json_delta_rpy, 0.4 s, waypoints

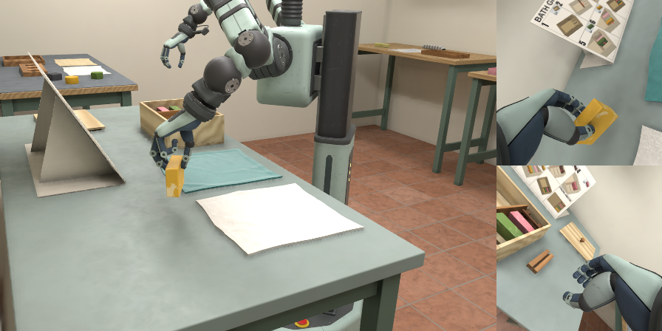R 502 -111 182, 0 0 -100, 73 69 0, 27, tips 13 19 104, 17 59 105, 3 59 105, -10 59 102. L 122 660 108, 0 0 -100, -95 -31 0, 20, tips 13 -22 104, 20 -54 105, 5 -54 105, -8 -34 49. Base. Camera -284 1452 423, 29 -90 -34, -95 -31 2

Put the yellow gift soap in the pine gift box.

{"right": {"position": {"x": 0.2, "y": 0.1, "z": -0.1}, "thumb": {"thumb_x": -0.1, "thumb_y": 0.1, "thumb_z": 0.0}, "index": {"index_x": 0.0, "index_y": 0.1, "index_z": 0.0}, "middle": {"middle_x": 0.0, "middle_y": -0.2, "middle_z": -0.1}, "ring": {"ring_x": 0.0, "ring_y": -0.1, "ring_z": 0.0}}, "left": {"position": {"x": 49.2, "y": -20.7, "z": 52.0}, "rotation": {"roll": -0.1, "pitch": -0.1, "yaw": -9.7}, "grip": 0.07, "thumb": {"thumb_x": 2.0, "thumb_y": -19.0, "thumb_z": -5.7}, "index": {"index_x": -1.1, "index_y": 9.8, "index_z": -2.9}, "middle": {"middle_x": -0.2, "middle_y": 8.7, "middle_z": -3.3}, "ring": {"ring_x": 0.0, "ring_y": -0.5, "ring_z": -1.0}}, "base": {"forward": 0.1, "left": 0.0, "turn_left": 0.0}}
